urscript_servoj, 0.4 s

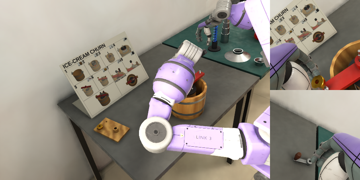R joints 136 47 -77 84 -115 86 -131, 661 -269 961, 0 0 -100, 97 -26 0, 47, tips 15 16 124, 24 77 125, 7 78 125, -10 40 66. L joints 132 47 -63 120 72 -102 66, 516 144 975, 0 0 -100, -100 -1 0, 19, tips 15 -31 124, 23 -66 125, 6 -63 125, -10 -43 55. Torso joints 246. Base. Camera -19 678 1557, 66 -44 -61, -64 -76 -14
servoj([2.3730, 0.8239, -1.3431, 1.4708, -2.0014, 1.5080, -2.2815]) # right
rq_move(131) # right
set_thumb([0.015, 0.016, 0.124]) # right
set_index([0.024, 0.077, 0.125]) # right
set_middle([0.007, 0.078, 0.125]) # right
set_ring([-0.010, 0.040, 0.066]) # right
servoj([2.2984, 0.8270, -1.1078, 2.0904, 1.2529, -1.7776, 1.1454]) # left
rq_move(205) # left
set_thumb([0.015, -0.031, 0.124]) # left
set_index([0.023, -0.066, 0.125]) # left
set_middle([0.006, -0.063, 0.125]) # left
set_ring([-0.010, -0.043, 0.055]) # left
set_torso([0.246])
set_base([0.000, 0.000, 0.0000])

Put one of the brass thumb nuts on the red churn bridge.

servoj([2.2620, 0.8409, -1.1192, 2.1189, 1.2225, -1.7561, 1.1588]) # left
rq_move(245) # left
set_thumb([0.017, -0.050, 0.117]) # left
set_index([0.021, -0.053, 0.121]) # left
set_middle([0.006, -0.057, 0.122]) # left
set_ring([-0.010, -0.044, 0.055]) # left
